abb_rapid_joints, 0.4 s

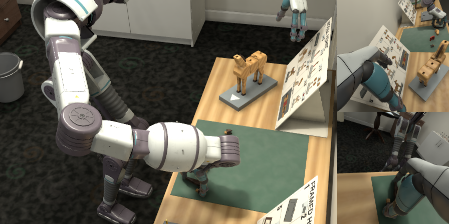R joints 102 56 -100 89 113 -92 -119, 590 -363 20, -5 -9 -99, -87 49 0, 52, tips 21 9 154, 22 109 156, 9 54 81. L joints 78 57 -37 94 94 -83 -17, 715 337 249, -21 -10 -97, -66 75 6, 119, tips 21 14 152, 30 -130 154, 6 -130 154. Torso joints 466. Camera 1038 -1330 1290, -35 66 -66, 91 41 -7
T_ROB_R: MoveAbsJ [102.0,55.8,-100.0,88.8,113.2,-92.2,-118.8], vmax, fine, tool0;
T_ROB_R: g_MoveTo 52.1;
T_ROB_R: Set_thumb [21.4,8.9,153.9];
T_ROB_R: Set_index [21.6,108.7,155.5];
T_ROB_R: Set_middle [9.0,54.1,80.6];
T_ROB_L: MoveAbsJ [77.6,56.8,-37.3,93.7,94.0,-83.4,-17.0], vmax, fine, tool0;
T_ROB_L: g_MoveTo 119.0;
T_ROB_L: Set_thumb [21.4,13.6,151.9];
T_ROB_L: Set_index [29.9,-129.6,153.6];
T_ROB_L: Set_middle [5.8,-130.1,154.5];
Set_torso [466.1];

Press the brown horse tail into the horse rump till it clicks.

T_ROB_R: MoveAbsJ [102.3,56.1,-99.7,89.2,113.4,-92.7,-118.5], vmax, fine, tool0;
T_ROB_R: g_MoveTo 37.6;
T_ROB_R: Set_thumb [21.8,22.4,153.5];
T_ROB_R: Set_index [22.7,96.6,155.4];
T_ROB_R: Set_middle [9.0,56.4,78.1];
T_ROB_L: MoveAbsJ [77.6,56.9,-37.2,93.8,94.0,-83.4,-17.0], vmax, fine, tool0;
T_ROB_L: Set_thumb [21.4,13.5,151.9];
